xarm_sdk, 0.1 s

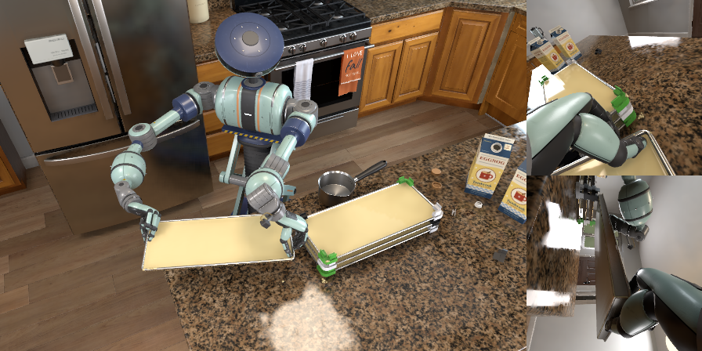R 806 -61 111, 85 42 -32, -26 86 44, 0, tips 14 39 125, 17 49 125, 6 45 63, -10 43 55. L 674 383 102, 16 3 -99, 47 -88 5, 0, tips 51 -27 119, 20 -42 116, 5 -43 113, -11 -43 112. Camera 1495 622 1168, -69 -28 -67, -36 93 -2
right.set_servo_cartesian([805.9, -60.9, 110.9, 126.4, 56.8, 148.2])
right.set_gripper_position(0)
right.move_thumb(14.4, 39.2, 125.0)
right.move_index(17.2, 49.4, 125.1)
right.move_middle(6.2, 44.8, 62.7)
right.move_ring(-10.3, 43.0, 55.2)
left.set_servo_cartesian([673.5, 382.6, 101.6, 177.1, -8.7, 28.8])
left.set_gripper_position(2)
left.move_thumb(51.2, -27.1, 119.1)
left.move_index(20.4, -41.9, 115.9)
left.move_middle(5.0, -42.7, 113.0)
left.move_ring(-11.3, -43.1, 111.6)

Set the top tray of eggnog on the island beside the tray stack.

right.set_servo_cartesian([807.2, -57.8, 102.5, 126.6, 56.9, 147.9])
right.move_thumb(18.8, 70.6, 110.4)
right.move_index(22.5, 21.4, 110.2)
right.move_middle(6.3, 44.8, 62.8)
right.move_ring(-10.3, 42.6, 55.4)
left.set_servo_cartesian([674.3, 384.4, 94.0, 177.0, -8.7, 29.3])
left.set_gripper_position(4)
left.move_thumb(50.7, -35.8, 117.1)
left.move_index(19.4, -36.6, 112.0)
left.move_middle(5.3, -37.7, 108.4)
left.move_ring(-10.5, -39.8, 109.4)
